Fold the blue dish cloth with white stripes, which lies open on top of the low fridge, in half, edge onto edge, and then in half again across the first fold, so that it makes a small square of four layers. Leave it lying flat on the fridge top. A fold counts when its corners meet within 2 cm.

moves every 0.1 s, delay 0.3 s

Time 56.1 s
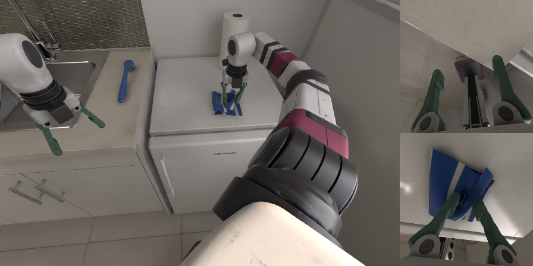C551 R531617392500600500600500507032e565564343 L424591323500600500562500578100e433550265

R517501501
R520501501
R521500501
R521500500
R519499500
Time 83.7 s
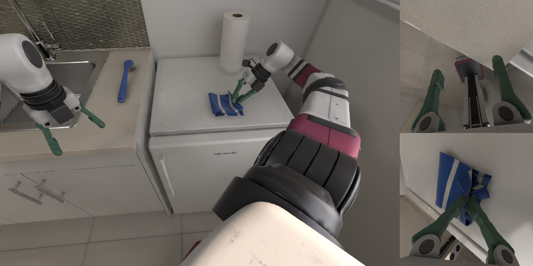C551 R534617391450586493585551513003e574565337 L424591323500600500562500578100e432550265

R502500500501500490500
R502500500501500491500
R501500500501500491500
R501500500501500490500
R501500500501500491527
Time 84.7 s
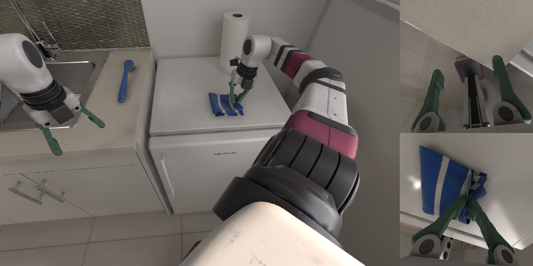C551 R535618392485599498598515514003e571561340 L424592323500600500562500578100e433550265

hold
hold
R500500500500500499500
R502500501500500494500
R505500504501500488500
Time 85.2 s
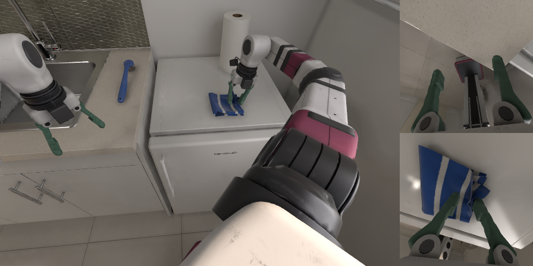C551 R535618392486599498598514514030e571561340 L424592323500600500562500578100e433550265

R510499508502500487500
R514499510502500489500
R516499510501500494500
R515499509500500498500
R514500508
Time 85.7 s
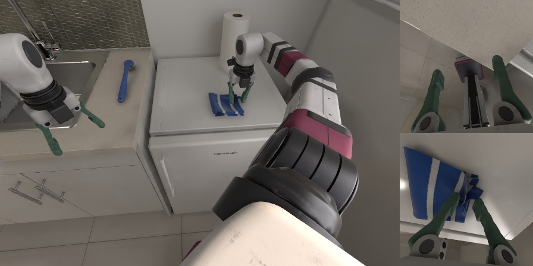C551 R539618394502600500599498514030e567562342 L424592323500600500562500578100e433550265

R512499506
R510493503500500501500
R508486499500500502500
R505479494500500503500
R502474492500500504500
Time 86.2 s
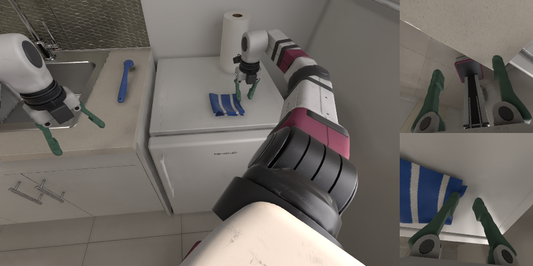C551 R546617399505600500599495515030e565562343 L424592323500600500562500578100e433550265

R501482494
hold
hold
hold
hold
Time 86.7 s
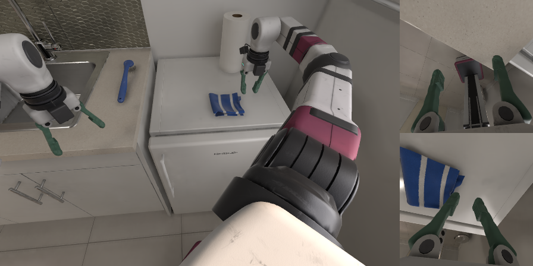C550 R548607397501600501599499515030e570554342 L424591324500600500562500578100e432550265

hold
R500499499
R500499499
hold
hold
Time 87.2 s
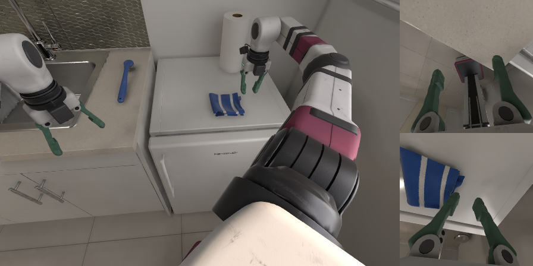C551 R548607397501600500599499515030e570554342 L424591323500600500562500578100e433550265

R478500501
R456501501
R449504502500500499500
R451508503500500497500
R460512503501500496500
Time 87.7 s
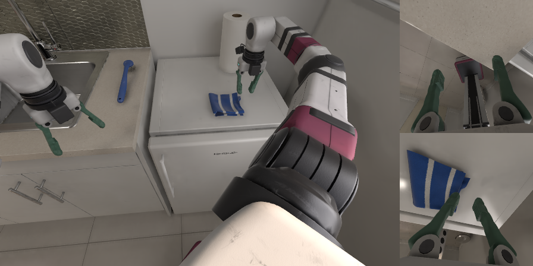C550 R541607397500600500599500515030e568555343 L424591324500600500562500578100e432550265

R472515502501500496500
R485515500
R494513499
R498510499
R499506500
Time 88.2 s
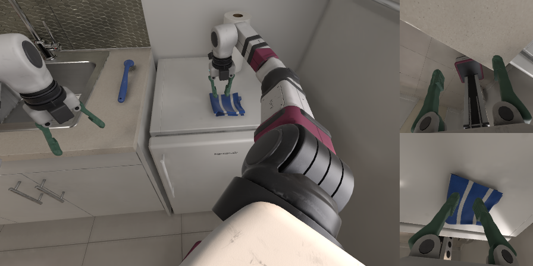C551 R520614397506600501599494515030e551566348 L424592323500600500562500578100e433550265

R497503500
R495501499
R494500499
R495499499
R497499499
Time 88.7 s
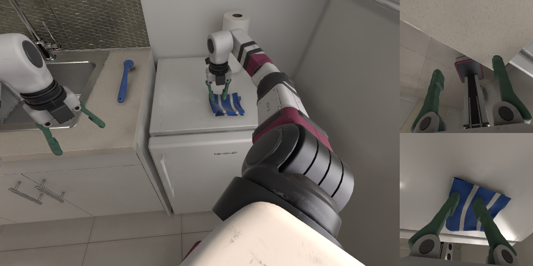C551 R518618397506600501599494514030e549569348 L424591323500600500562500578100e433549265

hold
hold
R501493499500500501500
R503486499500500502500
R511483496500500504500
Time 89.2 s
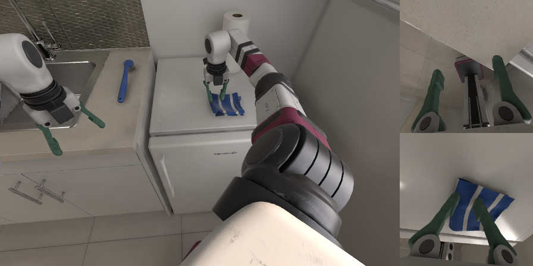C551 R517617397506600501599494515030e548569348 L424592323500600500562500578100e433550265

R522483493499500505500
R533488491499500506500
R539496491499500508500
R537504492498500508500
R530509494498500507500
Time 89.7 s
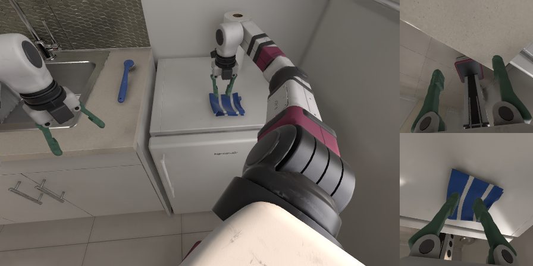C551 R524610395500600500599500515030e556565347 L424592323500600500562500578100e433550265

R517514497499500505500
R507516499
R501515500
R500512500500500499492
R500506499500500500500
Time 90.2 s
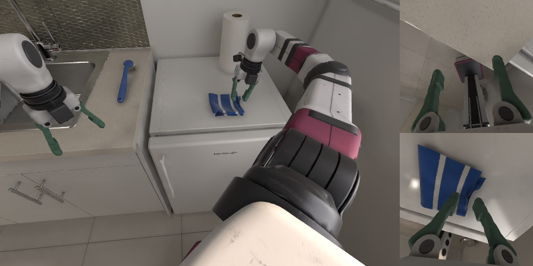C551 R539614392488599498598513515030e572558340 L424591323500600500562500578100e432550265

R500502499500500501484
R500501500500500502500
R500501500500500502478
R500501500500500502500
R500501500500500502480
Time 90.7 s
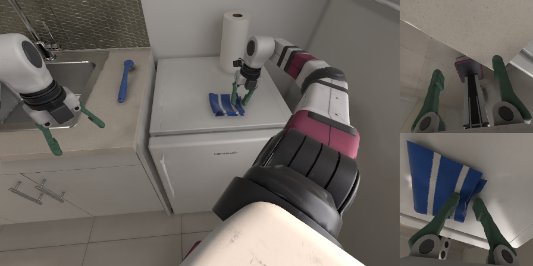C551 R539619392487599498598513515030e572561340 L424591323500600500562500578100e433550265

R500501500500500502500
R499501499
hold
R500500500
hold
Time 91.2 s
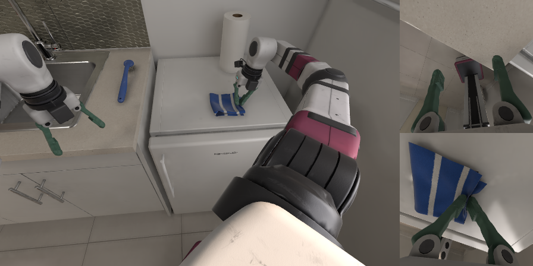C551 R539619392483599498597517515003e572561339 L424592323500600500562500578100e433550265

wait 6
R499495499
R498489499
R495481499500500499500
R492477499500500498500
R494485499500500498500
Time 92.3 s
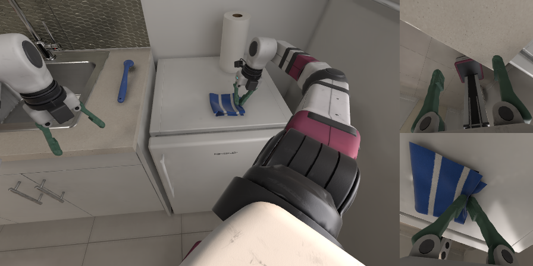C551 R539619392483599498597517515003e572561339 L424592323500600500562500578100e433550265

hold
hold
R501500500
hold
hold
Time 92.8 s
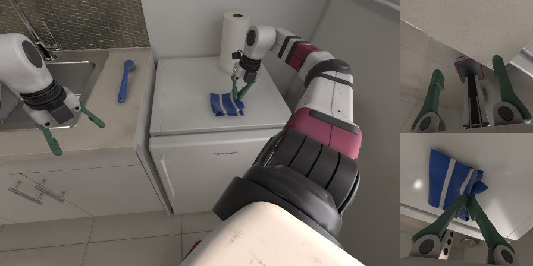C550 R536611392486599498598514515003e572557341 L424592323500600500562500578100e433550265

hold
hold
hold
hold
hold
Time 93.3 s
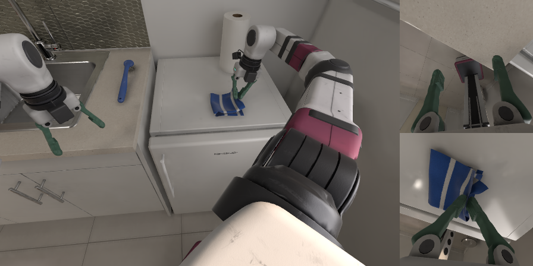C551 R536611392485599498598515515003e572556340 L424592323500600500562500578100e433550265

hold
hold
hold
hold
hold
hold
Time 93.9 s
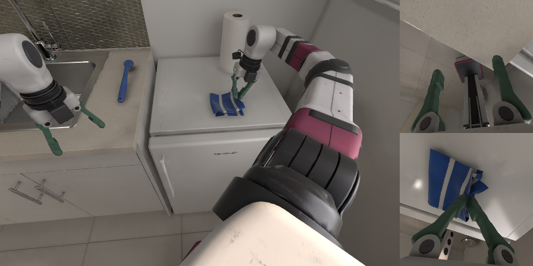C551 R536611392485599498598515515003e572556340 L424591323500600500562500578100e433550265

hold
hold
hold
hold
hold
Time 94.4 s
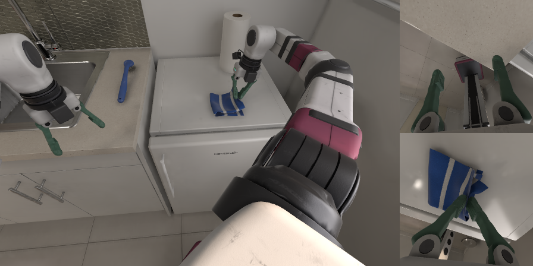C551 R536611392485599498598515515003e572556340 L424592323500600500562500578100e433550265

hold
hold
hold
hold
hold
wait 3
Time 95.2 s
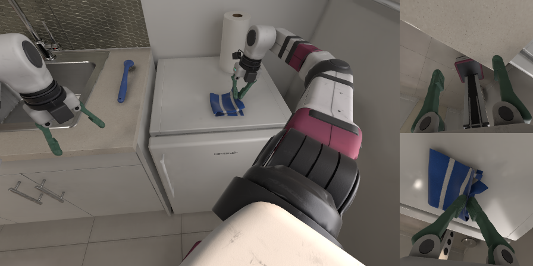C551 R536611392485599498598515515003e572556340 L424592323500600500562500578100e433550265

hold
hold
hold
hold
hold
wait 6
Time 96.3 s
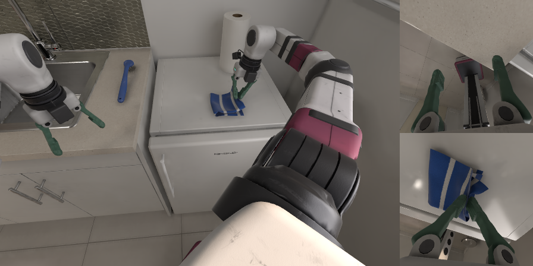C551 R536611392485599498598515515003e572556340 L424592323500600500562500578100e433550265

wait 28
R488484499
R475470497500500499500
R467470495500500498500
R462478495
R459488496500500499500
R457496496500500499500
R456505496
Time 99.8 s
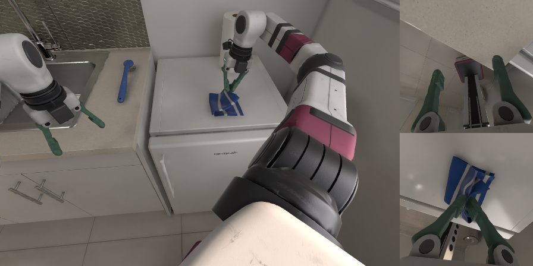C550 R525600390487599498598513514003e568555343 L424591323500600500562500578100e433550265

R461510496
R486502499500500502500
R514491503500500504500
R531490504500500505500
R536496504500500505500
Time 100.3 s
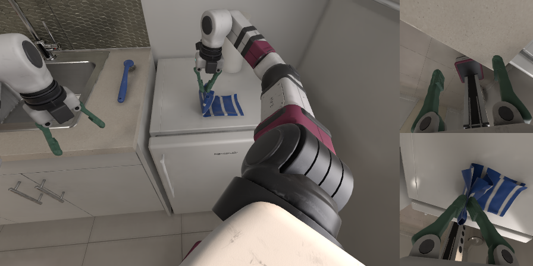C551 R504601387488599498598512514003e551564349 L424592323500600500562500578100e433550265

R536503505499500505500
R534510505499500505500
R530518504500500505500
R527524503500500505500
R521527502499500504500
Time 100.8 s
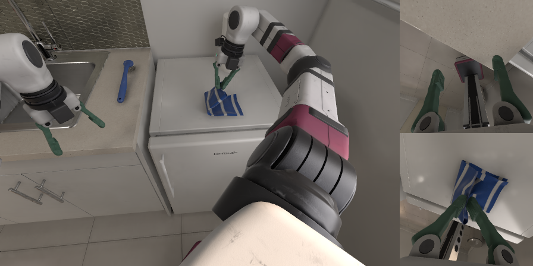C551 R520599391479598497597521514002e563557345 L424591324500600500562500578100e432549265

R513527501500500503500
R507524501
R504518500
R502510499500500500500
hold
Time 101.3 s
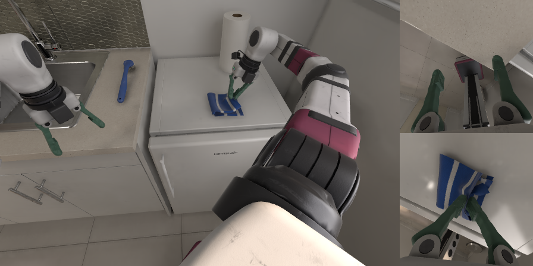C551 R532613392471596496595529514003e571559340 L424591323500600500562500578100e432550265

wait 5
R500500500
hold
hold
hold
hold
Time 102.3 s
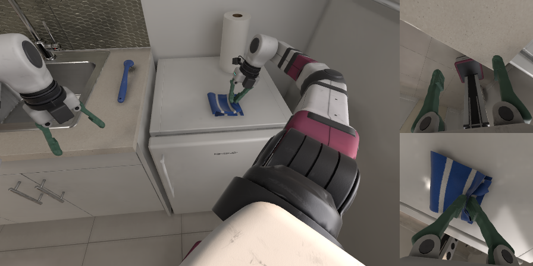C551 R533617392471596496595529514003e572562340 L424591323500600500562500578100e433550265

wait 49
R500500500500500496500
R500501500501500492500
R500502500501500490500
R500502500501500491528
R500501500501500495500
hold
hold
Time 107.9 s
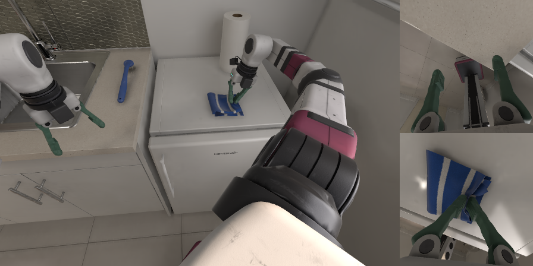C551 R533617392481598497597520514003e570562341 L424591323500600500562500578100e433550265

hold
hold
hold
hold
hold
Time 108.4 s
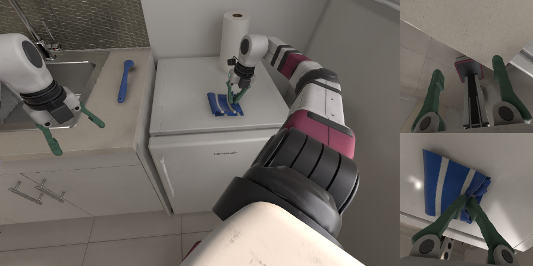C551 R533618392485599498598515515003e569562341 L424591323500600500562500578100e433550265

hold
hold
hold
R500500500500500498500
R503500500500500492500
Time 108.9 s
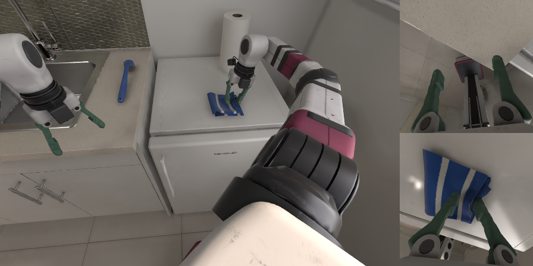C551 R533618392485599498598515515031e569562341 L424591323500600500562500578100e433550265

R506500501501500487500
R511499504502500487500
R516499506502500489500
R517499509501500494500
R516500511500500498500
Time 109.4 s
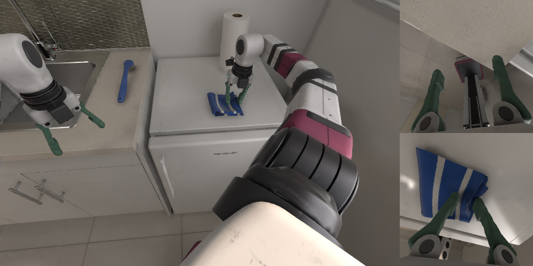C551 R534618393496600499599504515031e567563342 L424591323500600500562500578100e433550265

R514500512
R512499512
R510493509500500502500
R509486503500500505500
R509479500500500509500
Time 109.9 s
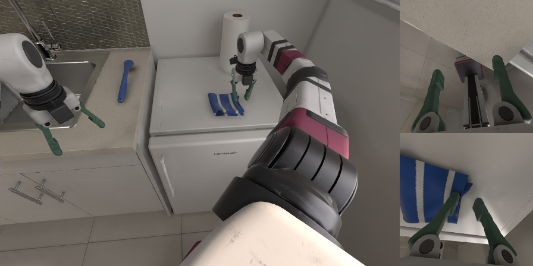C551 R542618398506600500599494515031e564563344 L424591323500600500562500578100e432550265

R509476498499500512500
R506483499499500508500
hold
hold
R499501500500500500500
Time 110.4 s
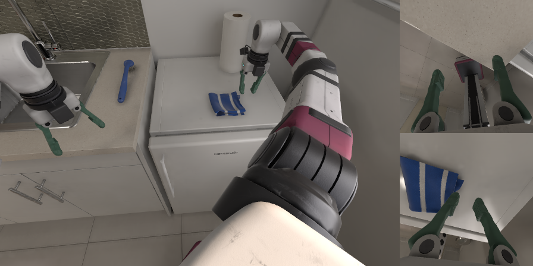C551 R548609400493600499599507515031e567557344 L424591323500600500562500578100e433550265

hold
hold
R494501513505501495500
R487504527509501490500
R487509527511500488500
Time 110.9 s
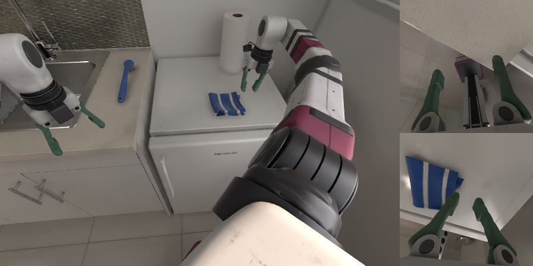C551 R548608400490600499598510515031e567556343 L424592323500600500562500578100e433550265

R490514520511499489500
R496517511507499493500
R500516504
R500514501
R500511500501500500500
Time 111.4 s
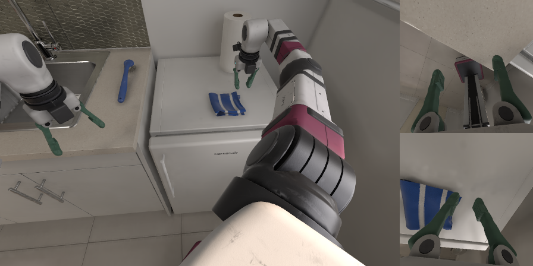C551 R544612410506599514599492515031e560560346 L424592323500600500562500578100e433550265

R500507500
R500503499
R502501498
R504500498
R505500498
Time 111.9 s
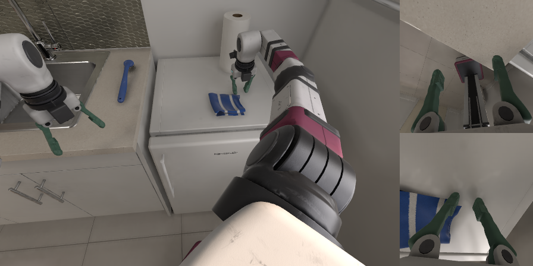C551 R543619412508598516598490515031e558564346 L424592323500600500562500578100e433550265

R505501498
R503500498
hold
hold
hold
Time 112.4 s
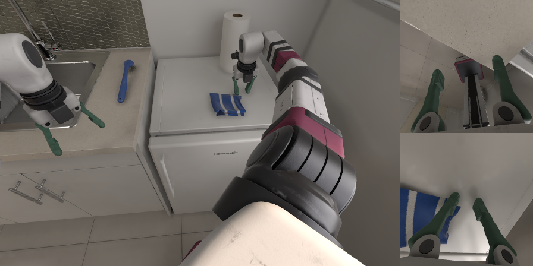C551 R545619411508598516598490515031e561563345 L424592323500600500562500578100e433550265

hold
R500495500
R501489499499500501500
R503483497495501504500
R504480493491501507500
R507483488490500510500
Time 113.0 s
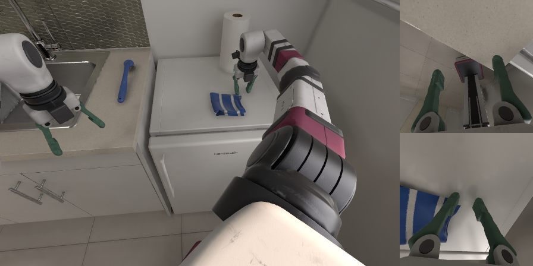C551 R545618410508598516598490515031e561563345 L424592323500600500562500578100e433550265

R510488486490499511500
R507494491493500507500
hold
hold
hold
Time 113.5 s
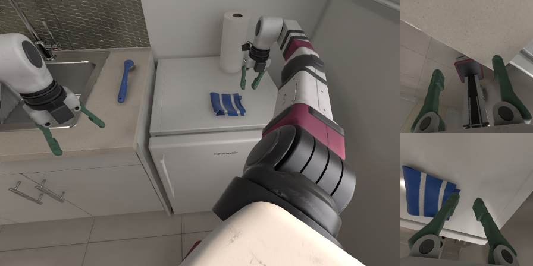C551 R549610406494600501599506515031e560557347 L424592323500600500562500578100e433550265

hold
hold
R501490498500500499514
R501481496500500498528
R502478493501500498500
